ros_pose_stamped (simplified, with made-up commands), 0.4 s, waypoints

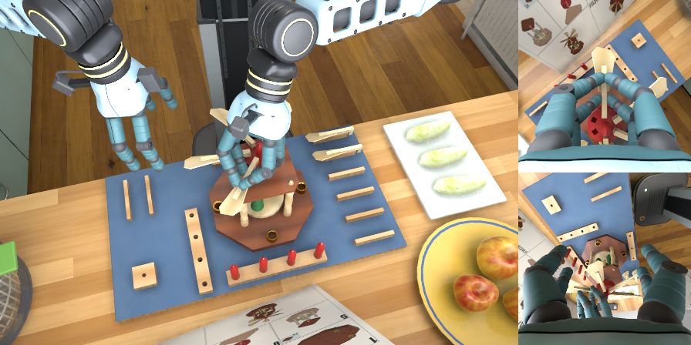R 509 -139 243, 3 18 -98, -99 14 0, 99, tips 19 -58 131, 19 58 131, -19 58 131, -19 -58 131. L 580 -3 214, 42 -26 -87, -49 -87 3, 0, tips 19 6 130, 19 -6 130, -19 -10 131, -19 9 131. Base. Camera 886 -4 738, -51 4 -86, 8 100 0
right_pose: {position: {x: 0.5087, y: -0.1392, z: 0.2429}, orientation: {x: -0.652, y: 0.753, z: 0.057, w: 0.068}}
right_gripper: {position: 0.0991}
right_thumb: {thumb_x: 0.0189, thumb_y: -0.0577, thumb_z: 0.1307}
right_index: {index_x: 0.0186, index_y: 0.0576, index_z: 0.1312}
right_middle: {middle_x: -0.0186, middle_y: 0.0579, middle_z: 0.1312}
right_ring: {ring_x: -0.0186, ring_y: -0.0581, ring_z: 0.1312}
left_pose: {position: {x: 0.5800, y: -0.0030, z: 0.2139}, orientation: {x: 0.936, y: -0.243, z: 0.242, w: 0.077}}
left_gripper: {position: 0.0000}
left_thumb: {thumb_x: 0.0186, thumb_y: 0.0055, thumb_z: 0.1298}
left_index: {index_x: 0.0186, index_y: -0.0060, index_z: 0.1299}
left_middle: {middle_x: -0.0186, middle_y: -0.0098, middle_z: 0.1311}
left_ring: {ring_x: -0.0186, ring_y: 0.0092, ring_z: 0.1313}
base: {forward: 0.0000, left: 0.0000, turn_left: 0.000}

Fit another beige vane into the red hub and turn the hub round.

right_pose: {position: {x: 0.5087, y: -0.1393, z: 0.2429}, orientation: {x: -0.652, y: 0.753, z: 0.057, w: 0.068}}
right_gripper: {position: 0.0989}
right_thumb: {thumb_x: 0.0189, thumb_y: -0.0578, thumb_z: 0.1307}
right_index: {index_x: 0.0186, index_y: 0.0570, index_z: 0.1312}
right_middle: {middle_x: -0.0186, middle_y: 0.0575, middle_z: 0.1312}
right_ring: {ring_x: -0.0186, ring_y: -0.0576, ring_z: 0.1312}
left_pose: {position: {x: 0.5730, y: -0.0133, z: 0.2141}, orientation: {x: 0.905, y: -0.341, z: 0.233, w: 0.104}}
left_gripper: {position: 0.0005}
left_thumb: {thumb_x: 0.0186, thumb_y: 0.0001, thumb_z: 0.1278}
left_index: {index_x: 0.0186, index_y: 0.0032, index_z: 0.1256}
left_middle: {middle_x: -0.0186, middle_y: 0.0025, middle_z: 0.1254}
left_ring: {ring_x: -0.0186, ring_y: -0.0036, ring_z: 0.1257}
